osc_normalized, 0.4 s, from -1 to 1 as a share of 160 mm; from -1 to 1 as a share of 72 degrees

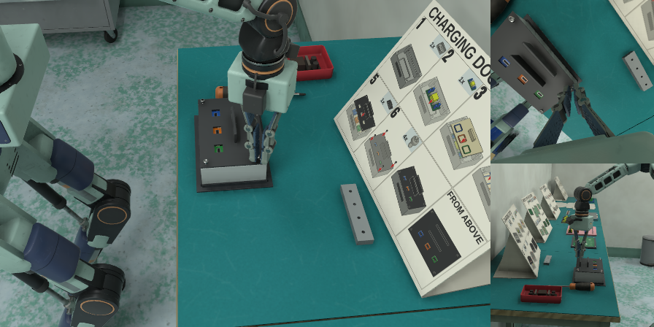R 512 -125 82, 0 -1 -100, 92 -40 0, 8. Base. Camera 435 -707 687, 6 67 -74, 100 -8 0

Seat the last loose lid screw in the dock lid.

[0.006, 0.004, -0.005, 0.000, 0.000, 0.000, 0.87, 0.000, 0.000, 0.000]
